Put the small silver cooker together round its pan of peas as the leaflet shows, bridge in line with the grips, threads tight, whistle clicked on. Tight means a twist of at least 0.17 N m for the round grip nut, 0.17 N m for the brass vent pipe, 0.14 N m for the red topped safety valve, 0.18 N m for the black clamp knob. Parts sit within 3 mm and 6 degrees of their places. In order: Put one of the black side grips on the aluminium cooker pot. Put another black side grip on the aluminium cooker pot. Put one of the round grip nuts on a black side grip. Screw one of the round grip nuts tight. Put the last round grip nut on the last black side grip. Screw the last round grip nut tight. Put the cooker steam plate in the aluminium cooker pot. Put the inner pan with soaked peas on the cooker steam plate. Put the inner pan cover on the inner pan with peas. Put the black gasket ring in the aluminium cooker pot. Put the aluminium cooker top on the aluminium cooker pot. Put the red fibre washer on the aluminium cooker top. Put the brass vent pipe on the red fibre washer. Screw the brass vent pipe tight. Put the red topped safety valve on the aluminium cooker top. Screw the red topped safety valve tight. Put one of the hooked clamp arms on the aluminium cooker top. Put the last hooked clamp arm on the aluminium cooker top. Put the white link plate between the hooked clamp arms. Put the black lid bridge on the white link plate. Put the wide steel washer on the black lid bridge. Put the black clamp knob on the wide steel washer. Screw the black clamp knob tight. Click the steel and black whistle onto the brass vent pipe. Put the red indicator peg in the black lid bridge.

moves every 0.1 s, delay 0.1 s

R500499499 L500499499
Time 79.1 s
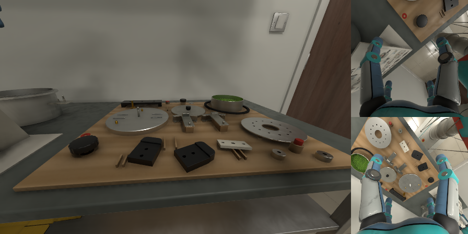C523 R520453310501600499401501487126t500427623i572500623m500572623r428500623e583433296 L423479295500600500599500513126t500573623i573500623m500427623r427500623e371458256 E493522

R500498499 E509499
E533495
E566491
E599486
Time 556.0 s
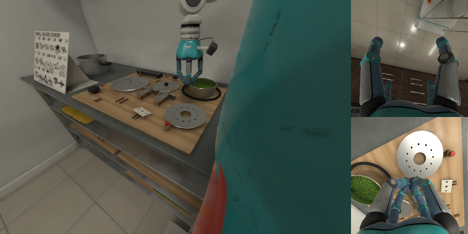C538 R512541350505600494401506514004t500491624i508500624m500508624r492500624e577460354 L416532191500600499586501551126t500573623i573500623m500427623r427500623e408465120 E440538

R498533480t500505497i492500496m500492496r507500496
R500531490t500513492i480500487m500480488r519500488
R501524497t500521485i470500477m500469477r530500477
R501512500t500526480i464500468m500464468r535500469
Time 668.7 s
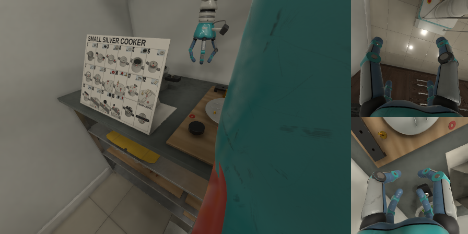C538 R530528393501600499402501517050t500468623i532500623m500532623r469500623e574438353 L417532194500600499586501551126t500573623i573500623m500427623r427500623e407463125 E440538

B428500500
B428500500
B428500499
B428500499
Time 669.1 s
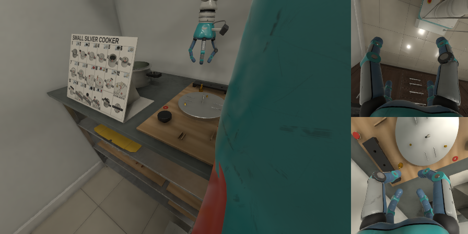C538 R531529388501600499402501518050t500468623i532500623m500532623r469500623e575440349 L417534191500600499586501550126t500573623i573500623m500427623r427500623e405465122 E440538

B429500499
B432500499
B435500498
B438501498
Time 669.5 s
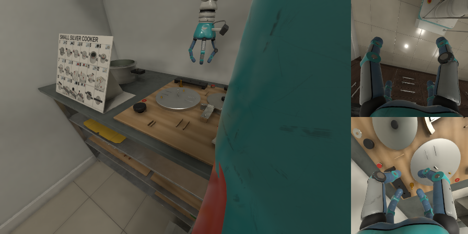C538 R536530385501600499402501518050t500468623i532500623m500532623r469500623e584441344 L422534188499600499586501550126t500573623i573500623m500427623r427500623e414466117 E440538

B442500498
B446500500
B452500501
B457500501
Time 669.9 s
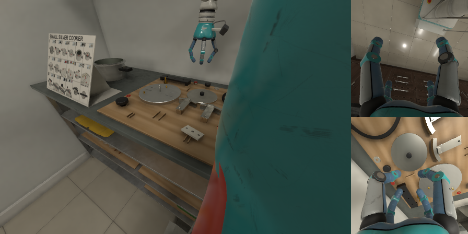C538 R533529386501600499402501519050t500468623i532500623m500532623r469500623e580440344 L419533188499600499587501550126t500573623i573500623m500427623r427500623e410465118 E440538

B462500500
B468500500
B475500500
B481500500
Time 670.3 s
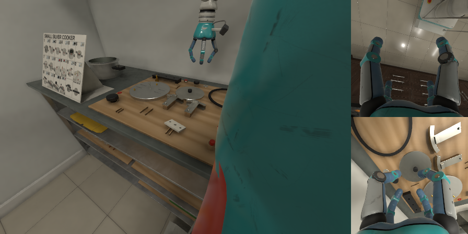C538 R530531390501600499402501519050t500468623i532500623m500532623r469500623e576442349 L416535193499600499587501550126t500573623i573500623m500427623r427500623e406467123 E440538

B488500500
hold
hold
hold
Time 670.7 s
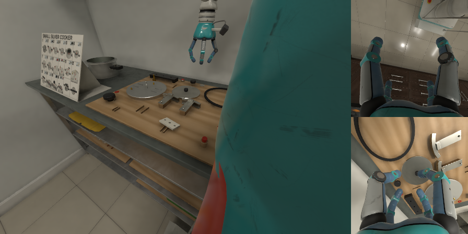C538 R530530391501600499402501519050t500468623i532500623m500532623r469500623e577441349 L415534193499600499587501550126t500573623i573500623m500427623r427500623e407466123 E440538

R497505501t500505500i495500500m500495500r505500500
R494511501
R489518503t500505500i495500500m500495500
R484522506t500501500i498500500r501500500
